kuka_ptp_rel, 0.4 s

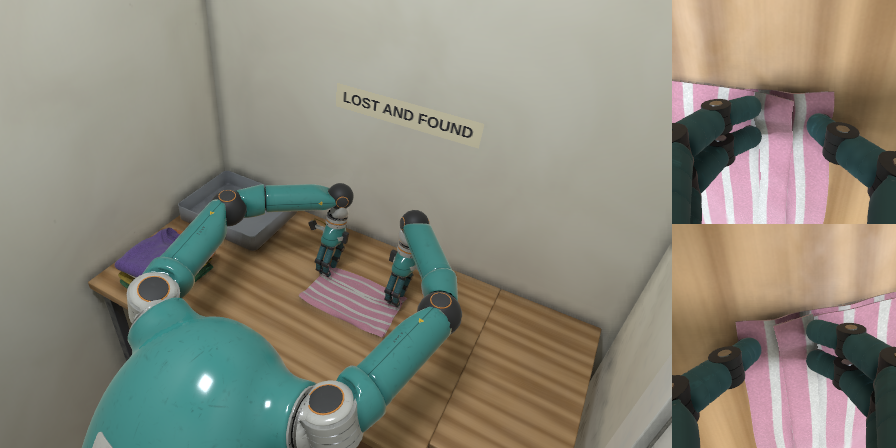R joints 120 42 -79 59 101 -98 -137, 612 -108 827, -17 -1 -99, -99 -1 17, 30, tips 0 -24 145, 12 23 146, -12 23 147. L joints 121 46 -81 66 -75 95 49, 595 112 826, -18 -1 -98, 98 4 -18, 31, tips 0 24 146, 12 -23 146, -12 -23 146. Torso joints 330. Base. Camera -332 -502 1885, 65 42 -63, 57 -82 4

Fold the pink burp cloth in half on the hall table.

R: PTP_REL {A1 0.93, A2 1.35, A3 -2.04, A4 1.87, A5 -2.18, A6 5.91, A7 0.17}
R: GRIP(31.4)
L: PTP_REL {A1 0.35, A2 0.61, A3 -0.50, A4 1.28, A5 -4.24, A6 -4.45, A7 0.44}
L: GRIP(29.9)
L: SET_index({index_x 0.0, index_y 1.3, index_z 1.2})
L: SET_middle({middle_x 0.0, middle_y 1.4, middle_z -0.1})
